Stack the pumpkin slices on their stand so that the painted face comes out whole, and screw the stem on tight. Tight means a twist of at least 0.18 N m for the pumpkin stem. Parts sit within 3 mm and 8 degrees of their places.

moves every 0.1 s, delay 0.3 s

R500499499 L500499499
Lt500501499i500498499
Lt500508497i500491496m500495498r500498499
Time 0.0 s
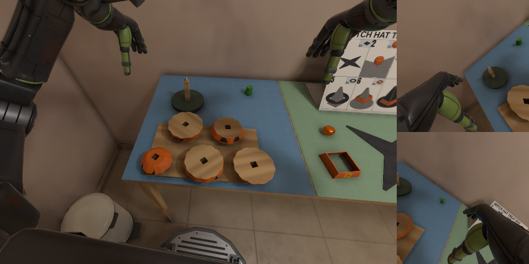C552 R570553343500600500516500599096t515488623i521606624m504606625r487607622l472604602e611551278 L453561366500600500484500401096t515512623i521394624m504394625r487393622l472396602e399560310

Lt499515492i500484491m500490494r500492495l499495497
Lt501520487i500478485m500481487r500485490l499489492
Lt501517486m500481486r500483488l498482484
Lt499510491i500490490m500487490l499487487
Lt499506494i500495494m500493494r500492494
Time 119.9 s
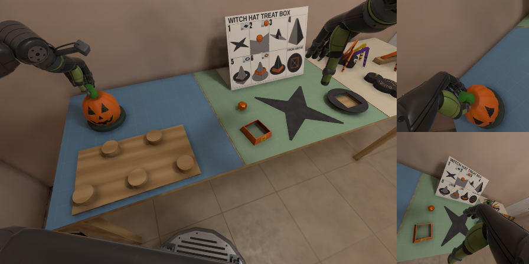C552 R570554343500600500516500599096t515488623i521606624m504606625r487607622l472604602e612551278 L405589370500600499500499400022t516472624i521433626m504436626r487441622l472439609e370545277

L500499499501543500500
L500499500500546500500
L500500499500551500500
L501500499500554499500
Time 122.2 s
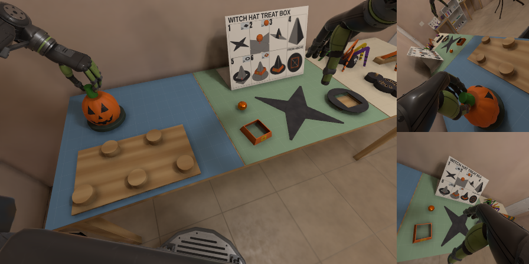C552 R570554343500600500516500599096t515488623i521606624m504606625r487607622l472604602e612550277 L405589370499600499402499482026t513475624i522433626m504435625r487440622l472438609e380545293

L501498499501456500500t501500500e488500475
L501498499501458500500
L501499498500458499500i500501500
L502498499500458499500
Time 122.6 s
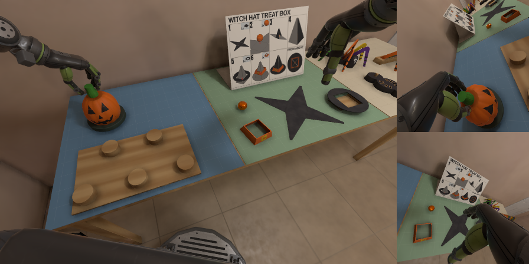C552 R570553343500600500516500599096t515488623i521606624m504606625r487607622l472604602e612551278 L405589370500600500445499417036t514479624i521428626m504428625r487427622l472426609e371545279

L501499499500456500500
L501498499500454501500
L501498499500452500500
L501498499500449500500e517487530
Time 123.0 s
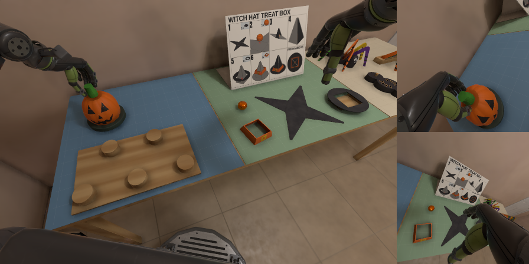C552 R570553343500600500516500599096t515488623i521606624m504606625r487607622l472604602e612550278 L405589370501600500496500400035t515479625i521428626m504428625r487427622l472426609e371544277

L501499499499446501500
L501498499499445501500
L501499499499445500500
L501499498499445500500e535493539
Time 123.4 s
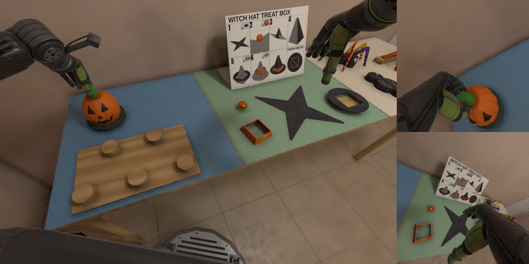C552 R570553343500600500516500599096t515488623i521606624m504606625r487607622l472604602e612550278 L405589370501600500564500423035t515478625i521428626m504428625r487427622l472426609e377540289

L501499498499454501500t500490500i500511500m500509500r500510500l500510500e532492531
L502499498499476501500t500487500i500512500m500512500r500513500l500513500e519495516
L501499498499496500500i500507499m500511500r500508499
L501499498499505500500t500500499i500502499r500505499
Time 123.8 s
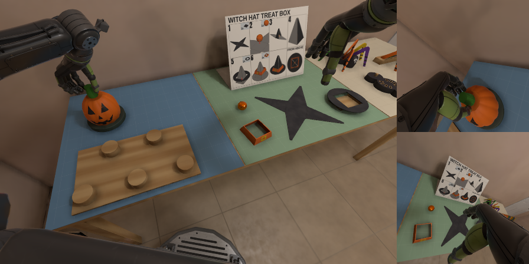C552 R570554343500600500516500599096t515488623i521606624m504606625r487607622l472604602e612551277 L405589370501600501600499492035t515478625i521429626m504428625r487427622l472426609e390538303

L500500498500515500500t500494498i499508498m500500499r500505500l500504500
L500500499500533500500t500490497i499511498m500500499
L500499499500547499500i500510498
L500499499500553499500e469505464
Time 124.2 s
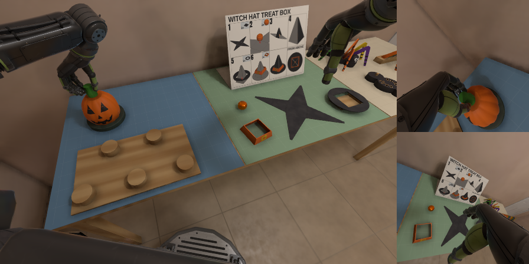C552 R570553343500600500516500599096t515488623i521606624m504606625r487607622l472604602e612550278 L405588369500600500600500499023t515473625i521433626m504437626r487439621l472438609e390537302

L500499499500554500500t500491498m501501499e471507462
L501499499500554500500e475510463
L501499499500553500500e480512467
L501499498501550499500e485511473
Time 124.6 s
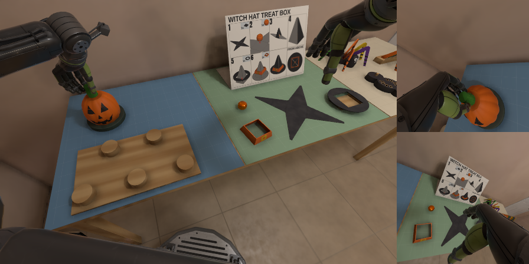C552 R570553343500600500516500599096t515488623i521606624m504606625r487607622l472604602e612550278 L405589370500600500576499435023t515473625i522434627m504437625r487443622l472441609e377540288

L501500498501546499500
L501500498500544499500
L501499499500542500500
L500499499500542500500
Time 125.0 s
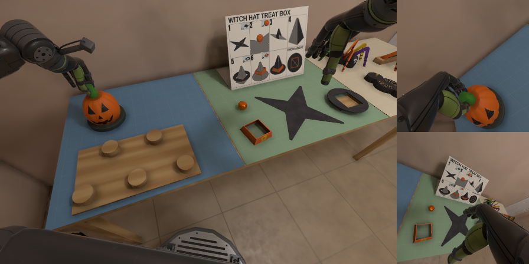C552 R570554343500600500516500599096t515488623i521606624m504606625r487607622l472604602e612551277 L405590370500600500502500400022t514472625i522433627m504436625r487443622l472441609e371545277

L501499499500542499500t502492498m500503499
L501499499500543499500
L501499499500547500500
L501499499500551500500
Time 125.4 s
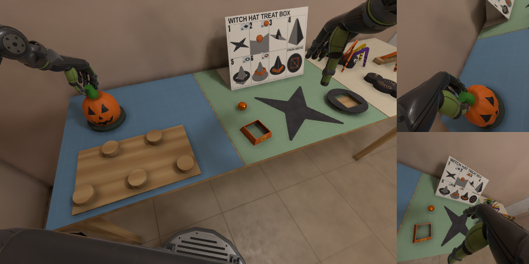C552 R570554343500600500516500599096t515488623i521606624m504606625r487607622l472604602e612551278 L405589370499600500449500414022t514472625i522434627m504436625r487443622l472441609e371545279

L501499500500553500500
L502499500500552500500
L502499499500537500500
L502499498500516500500
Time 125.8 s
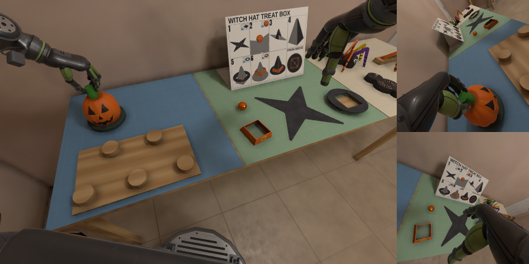C552 R570554343500600500516500599096t515488623i521606624m504606625r487607622l472604602e612551277 L405589370500600500402500478022t515472625i522434627m504436625r487443622l472441609e381546294

Li499508498m500501500
hold
Lt500491498i499506498m500500501
L501499499500498501500t500496499i500503499m500501500
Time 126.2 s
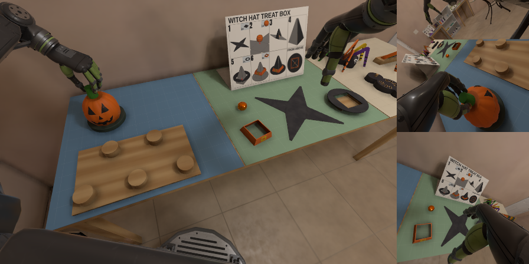C552 R570554343500600500516500599096t515488623i521606624m504606625r487607622l472604602e612551277 L405589370501600500401501511022t516473625i522436626m504437625r487443622l472441609e390546303

L501499499500494501500t500501500i500499500m500500499
L500499499500478500500t500503500i500497500m500498499r500497500l500497500e480498480
L499499499500459500500t501504500i500495500m500495500r500495500l500495500
L498499498500450500500t500506499i500491499m500492500r500489500l501489500
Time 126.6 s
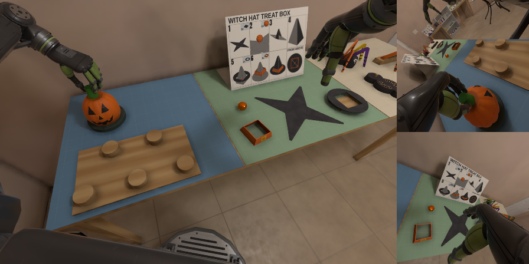C552 R570554343500600500516500599096t515488623i521606624m504606625r487607622l472604602e612551277 L405589370500600500400500509023t515474625i522435626m504437625r487443622l472441609e389546302

L499497498501449500500t500503499i500494499m500494500l501489500
L501497498501452500500t500501500i499497499m500496500r500490500l500490500
L502497499501455500500i499501500
L502498500501457500500t500499500
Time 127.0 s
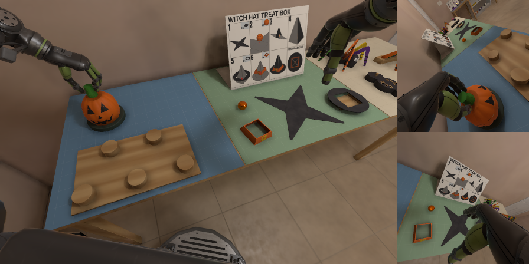C552 R570553343500600500516500599096t515488623i521606624m504606625r487607622l472604602e612550278 L404589370500600499412499452035t515479624i522428626m504431625r487435622l472433609e375545286

L501498499501458500500t500499500e494497486
L501498498501458499500
L501498499501457499500
L500499499500455500500
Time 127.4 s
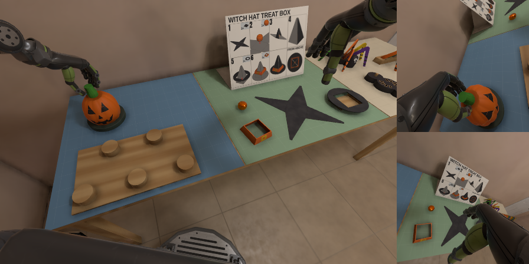C552 R570553343500600500516500599096t515488623i521606624m504606625r487607622l472604602e612550278 L405589370500600499461499408036t515479624i521428625m504428625r487428622l472426609e370545277

L500498499499453500500
L501499499499449500500e516489529
L501499499500446501500e522486536
L501497499500445501500e528488540
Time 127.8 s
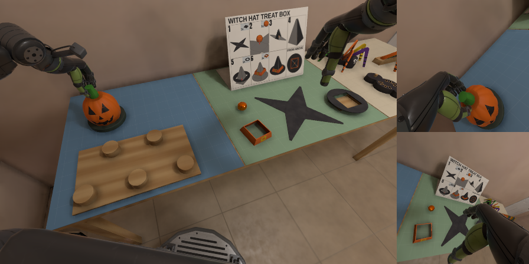C552 R570554343500600500516500599096t515488623i521606624m504606625r487607622l472604602e612551278 L404590370501600500525500403036t515479624i521428625m504428625r487428622l472426609e372545281

L501498498499445500500e532491541
L501498498499445500500e535494540
L502498498499449501500t500494500i500506500m500505501r500507500l500506500e535494535
L502499498498469501500t500488500i500512500m500511501r500512500l500512500e523496521
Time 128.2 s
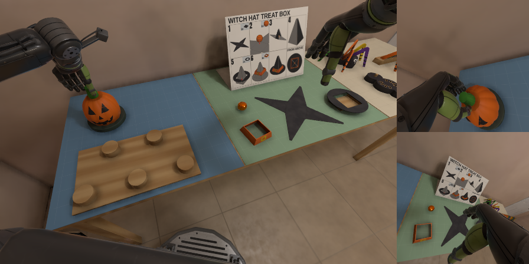C552 R570554343500600500516500599096t515488623i521606624m504606625r487607622l472604602e612550278 L404589370501600501586500450036t515479624i521428625m504428625r487428622l472426609e383539295

L501498499499491500500i500512500m500511500e508498507
L500499498500503500500t500499499i500501499m500499499r500503499l501504500
L501499498500511500500t501495498i500503498m500496499
L501500499499528500500t500494498i500502498m500497499
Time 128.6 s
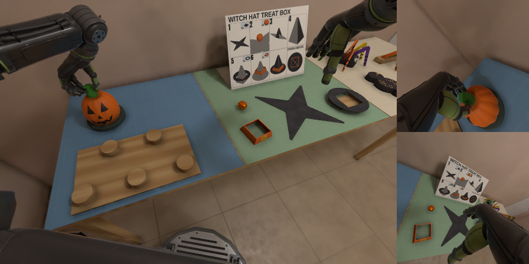C552 R570553343500600500516500599096t515488623i521606624m504606625r487607622l472604602e611550277 L405589369500600500600500505024t515473625i521433626m504435626r487436622l472434609e391537304

L500499499500544500500t500492499i500507499m500503500r500503500l500502500
L499498498500552499500t499493499l500503500e468504464
L499498498500554499500e470506462
L499499499500555500500m500501499e473510461
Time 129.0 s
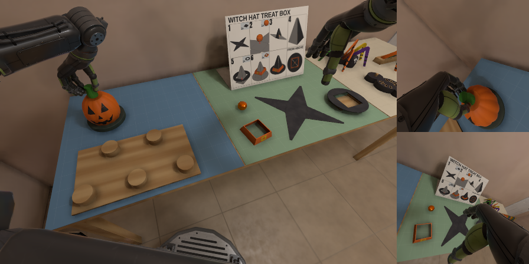C552 R570554343500600500516500599096t515488623i521606624m504606625r487607622l472604602e612550277 L405589369500600500597500476024t516472624i521433625m504433625r487437621l473436609e385538297

L499499499501554500500e478513465
L500499499501551500500e483511470
L500500499501549500500
L500499500501546499500
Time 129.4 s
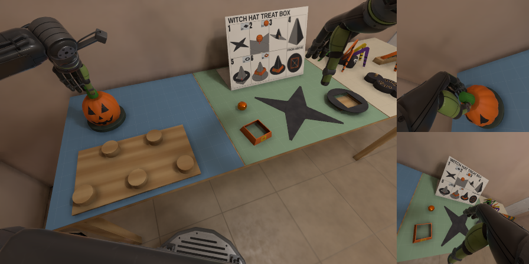C552 R570554343500600500516500599096t515488623i521606624m504606625r487607622l472604602e612550278 L405589370500600499550499413023t516472625i521433626m504435625r487440621l473439609e373542282

L500499500500544499500
L500499500500542500500
L500499500501543500500
L500499500501543499500
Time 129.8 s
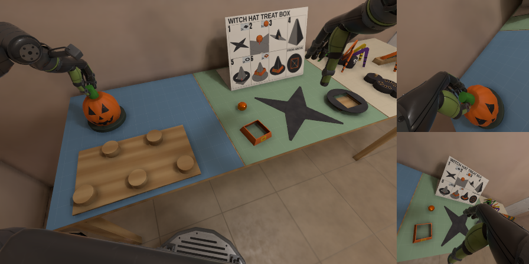C552 R570554343500600500516500599096t515488623i521606624m504606625r487607622l472604602e612551278 L405589370500600499482500402023t516472624i521433626m504435625r487440621l473439609e370545277

L500500500500546499500
L500500500500551500500
L501500500500553500500
L501499500500552500500
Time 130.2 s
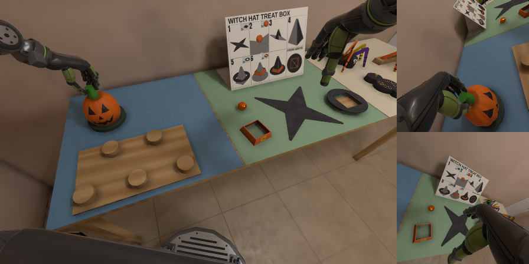C552 R570554343500600500516500599096t515488623i521606624m504606625r487607622l472604602e612551278 L405589370500600500427500432023t516472624i521433626m504435625r487441621l473439609e374546284

L502499500500541499500
L502499499500520499500
hold
hold
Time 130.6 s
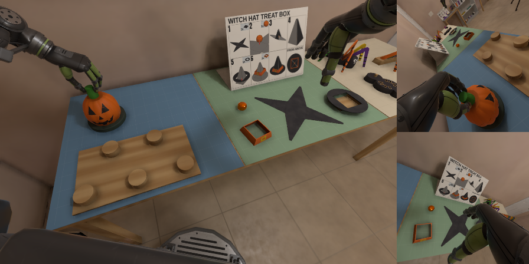C552 R570554343500600500516500599096t515488623i521606624m504606625r487607622l472604602e612551278 L405589370500600501400500500023t516472625i522433626m504435625r487441621l473439609e388546302

L501498499499500501500t498494498
Lt498495499i499505499
hold
L501500499500498500500t499497499i500502499
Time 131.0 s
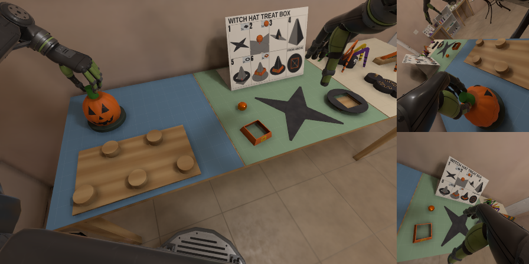C552 R570554343500600500516500599096t515488623i521606624m504606625r487607622l472604602e612551277 L405589370501600500401501510023t516472625i521434626m504435624r487441621l473439609e390546304

L501501499500495500500t500499500i501500500
L501502499500483500500t500502500i500498500m500498500r500498500l500498500
L501502499500465500500t500504500i500495500m500495500r500495500l500495500e469500465
L500500498500453500500t500505500i500493500m500494501r500488500l500490500e464499454
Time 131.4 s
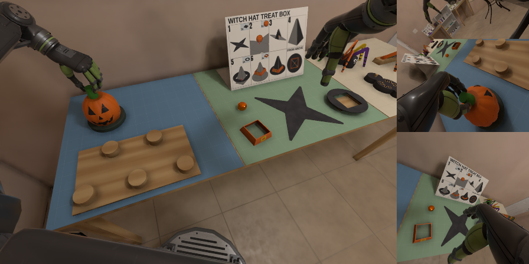C552 R570554343500600500516500599096t515488623i521606624m504606625r487607622l472604602e612551277 L405590370500600500400500508024t516473624i521434626m504435624r487441621l473439609e389546303

L500498496501450500500i500495500l500490500e468500455
L501496497501451500500t500502500i500499500m500497501l500492500
L501498498501454500500i499501499
L501498499501457500500m500499500r500499500
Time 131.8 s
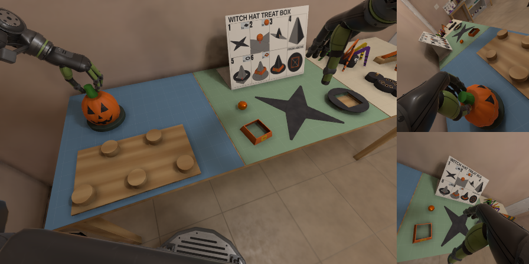C552 R570553343500600500516500599096t515488623i521606624m504606625r487607622l472604602e612550277 L405590370500600499410499456034t515478625i522428626m504430625r487432621l473431609e376545286

L501498499501458499500
L501498498500458499500
L500498498500458500500t500499500
L501498499500456500500
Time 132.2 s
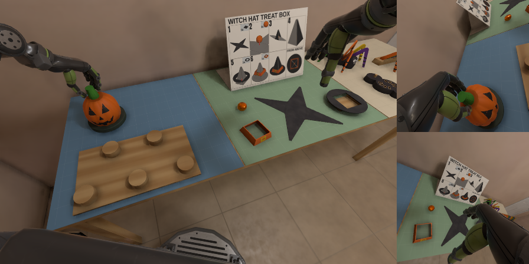C552 R570555343500600500516500599096t515488623i521606624m504606625r487607622l472604602e612551277 L405591370500600500457500410036t515479625i521428625m504428625r487428621l473426609e370547276

L501499499500453500500e509492517
L501499499500450500500
L500498499500447501500
L501499499499446501500
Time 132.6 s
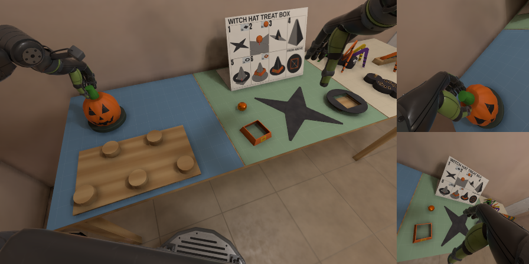C552 R570554343500600500516500599096t515488623i521606624m504606625r487607622l472604602e612551278 L405591369501600500520500402035t515478625i521428625m504428625r487428621l473426609e372545280

L501499499499445500500e531490542
L501499499499445500500e534491540
L502499498499446501500t500497500i500501500m500503500r500502500l500502500e536494538
L502499497499462501500t500488500i500511500m500512500r500511500l500512500e526496525
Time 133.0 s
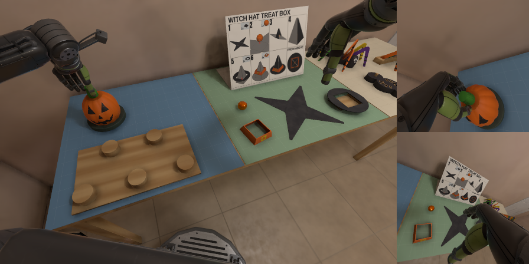C552 R570553343500600500516500599096t515488623i521606624m504606625r487607622l472604602e612550278 L405590370501600501583500444035t515478625i521428625m504428625r487428621l473426609e382540294

L501498498499486500500r500511500
L500498498499501500500t499495500m500506500r500506500l500505500
L500499498499507500500t500496498i500503499m500500499r500504500l500504500
L500500499500521500500t500491497i500504498m500500499
